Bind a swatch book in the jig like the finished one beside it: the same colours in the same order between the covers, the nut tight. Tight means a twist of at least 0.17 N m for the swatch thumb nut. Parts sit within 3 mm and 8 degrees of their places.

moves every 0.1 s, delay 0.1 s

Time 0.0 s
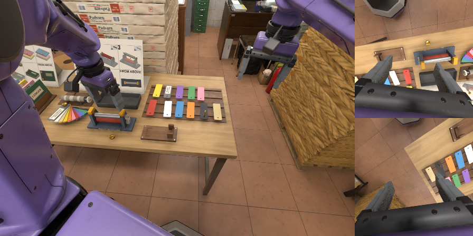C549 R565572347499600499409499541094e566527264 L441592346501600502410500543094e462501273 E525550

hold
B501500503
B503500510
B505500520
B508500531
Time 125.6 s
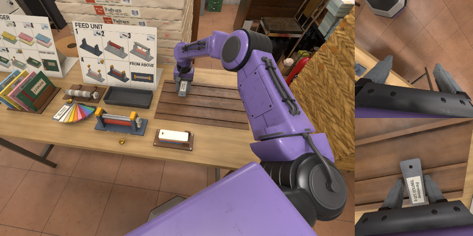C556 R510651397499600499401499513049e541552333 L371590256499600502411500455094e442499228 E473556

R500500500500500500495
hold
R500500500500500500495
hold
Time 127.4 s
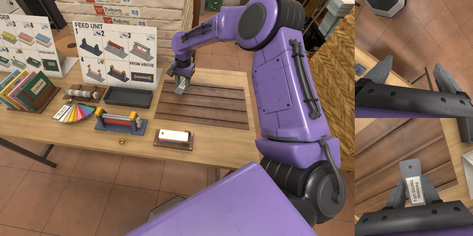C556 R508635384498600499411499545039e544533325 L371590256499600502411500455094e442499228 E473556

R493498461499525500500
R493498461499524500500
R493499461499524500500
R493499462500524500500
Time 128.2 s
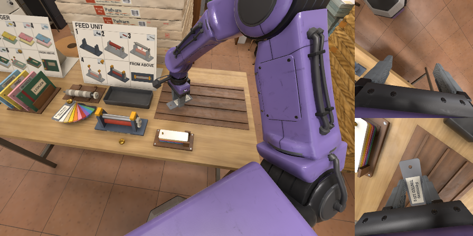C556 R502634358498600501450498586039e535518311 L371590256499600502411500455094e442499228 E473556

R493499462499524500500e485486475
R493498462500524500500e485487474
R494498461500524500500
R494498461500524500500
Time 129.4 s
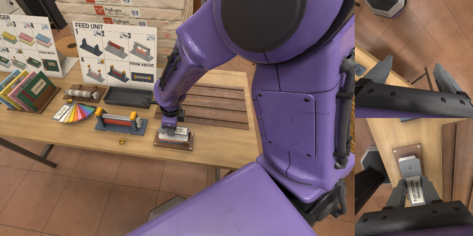C556 R495634323499600502514499599039e522507286 L371590256499600502411500455094e442499228 E473556

R499510497
R500506499
hold
hold
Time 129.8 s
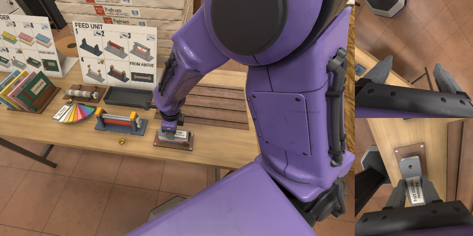C556 R495637321499600501514499599039e520509287 L371590256499600502411500455094e442499228 E473556

hold
R500501500
R500502501
R500503501
R500504501
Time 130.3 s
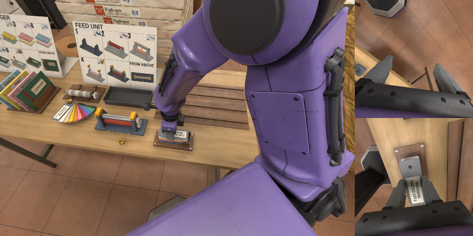C556 R495638321499600501514499599039e520509287 L371590256499600502411500455094e442499228 E473556

R500504500
R500504500
R500504500
R500505500
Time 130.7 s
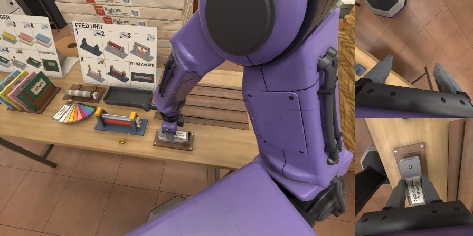C556 R495639321499600501514499599039e520510288 L371590256499600502411500455094e442499228 E473556

R500505500
R501505500
hold
hold
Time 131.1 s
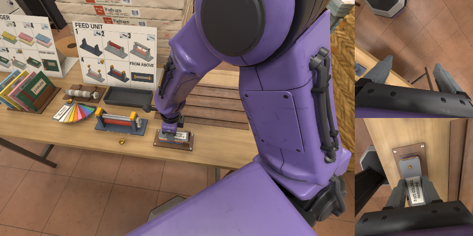C556 R495641322499600501514499599039e519511289 L371590256499600502411500455094e442499228 E473556

hold
R500500500500500500515
R500500500500500500510
hold
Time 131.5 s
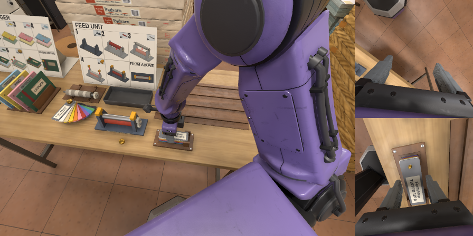C556 R495641322498600501514499599054e519511289 L371590256499600502411500455094e442499228 E473556

hold
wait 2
R500494500
R500487500500499500500
R498479500500493500500
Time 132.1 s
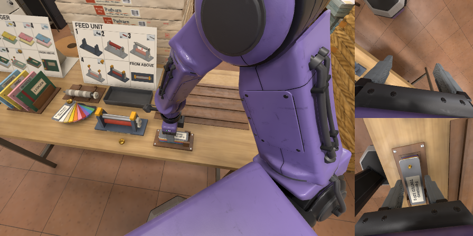C556 R495640322498600501514499599049e519511289 L371590256499600502411500455094e442499228 E473556

R497476500500487500500
R493478500500482500500
R491483500500478500500
R487488499500476500500e509497503
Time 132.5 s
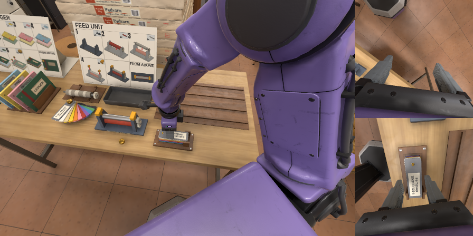C556 R494633322498600501499499600049e523507286 L371590256499600502411500455094e442499228 E473556

R485491499500475500500
R483494499500476499500
R483496499500476499500
R482498499500476500500
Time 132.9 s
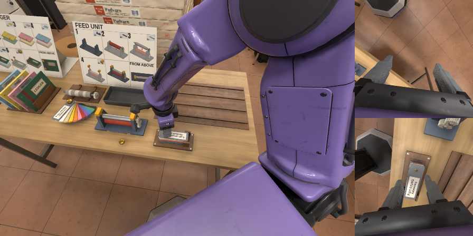C556 R489630321499600501467499594049e525506287 L371590256499600502411500455094e442499228 E473556

R482499499499476500500
R482499499499476500500
R483499499500475500500
R482500499500475500500
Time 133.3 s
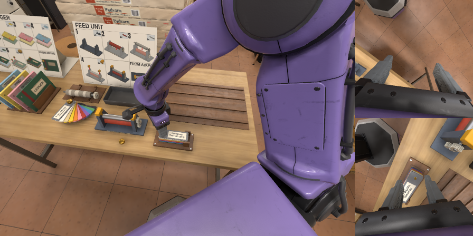C556 R484629321499600500445499583049e524507289 L371590256499600502411500455094e442499228 E473556

R482500499500475500500
R482499499500476500500
R483499499500476501500
R483499499500476501500e501506512
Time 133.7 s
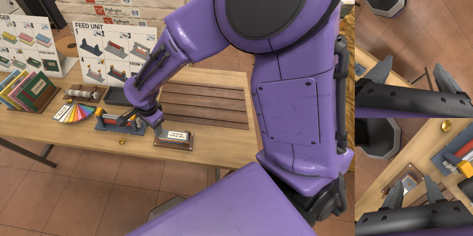C556 R478629321499600500423499564049e523509292 L372590256499600502411500455094e442499228 E473556

R482499499500476500500e501507513
R482499499500476500500e499508513
R482499500500475500500
R482499500500475500500
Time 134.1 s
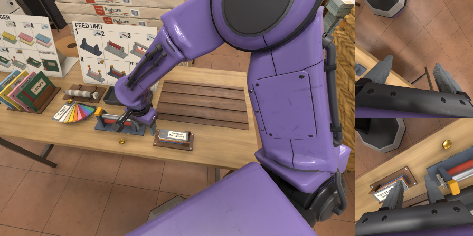C556 R472629321499600499408499539049e523511296 L371590256499600502411500455094e442499228 E473556

R483499499500476500500
R482499499500476500500
R483500499500476500500
R482500500500475500500
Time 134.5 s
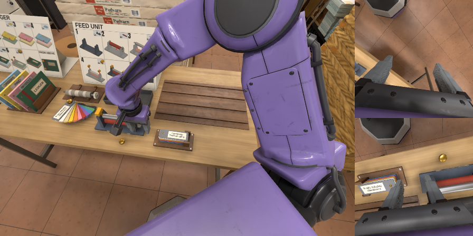C556 R466629322499600499401500511049e522514299 L371590256499600502411500455094e442499228 E473556

R482500500500476500500
R482499500500476501500
R483499499500476501500
R483499499500475500500
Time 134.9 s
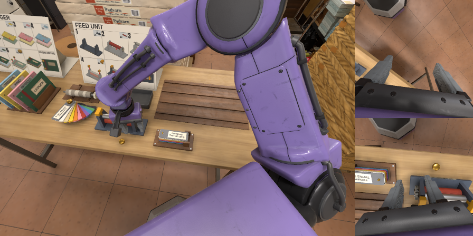C556 R460628322500600499401499483049e521518302 L372590256499600502411500455094e442499228 E473556

R483499499500475500500
R483500499500476500500e496514512
R482500499500476500500
R483501499500476500500
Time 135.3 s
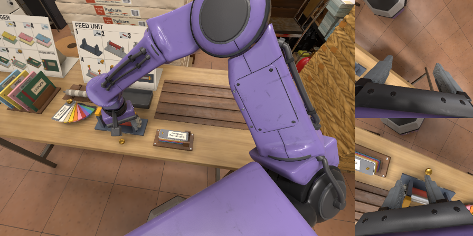C556 R454628322500600498411500455049e519521306 L372590256499600502411500455094e442499228 E473556

R483501499500476500500
R483503499500475500500
R483505499500476500500
R484508499500476500500
